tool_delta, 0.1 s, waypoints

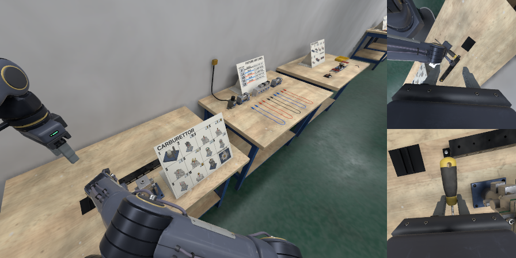R -326 691 259, -10 98 15, 85 1 52, 26. L -363 342 255, 0 100 0, -92 0 39, 56. Base. Camera 771, 0 69 73, 100 0 0

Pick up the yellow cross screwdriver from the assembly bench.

R506496481502510495474 L500499500501500500500 B500500500
